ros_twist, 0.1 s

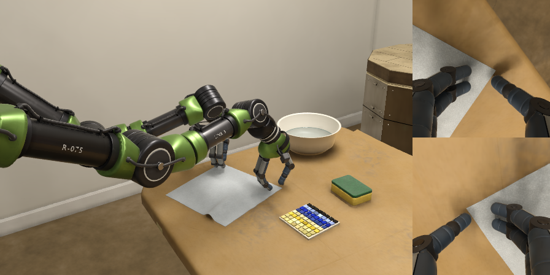R 781 -22 23, 1 0 -100, -99 13 -1, 25, tips 0 -22 145, 12 21 146, -12 21 147. L 717 174 25, 1 1 -100, 73 68 1, 25, tips 0 21 146, 12 -21 146, -12 -20 146. Camera 178 -860 656, 39 82 -43, 89 -46 -7

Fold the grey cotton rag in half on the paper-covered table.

right_twist: {linear: {x: -0.003, y: 0.002, z: -0.018}, angular: {x: 0.00, y: 0.00, z: 0.00}}
right_gripper: {position: 0.025}
right_thumb: {thumb_x: 0.000, thumb_y: 0.000, thumb_z: 0.000}
right_index: {index_x: 0.000, index_y: 0.000, index_z: 0.000}
right_middle: {middle_x: 0.000, middle_y: 0.000, middle_z: 0.000}
left_twist: {linear: {x: -0.003, y: -0.002, z: -0.012}, angular: {x: 0.00, y: 0.00, z: 0.00}}
left_gripper: {position: 0.025}
left_thumb: {thumb_x: 0.000, thumb_y: 0.000, thumb_z: 0.000}
left_index: {index_x: 0.000, index_y: 0.000, index_z: 0.000}
left_middle: {middle_x: 0.000, middle_y: 0.000, middle_z: 0.000}
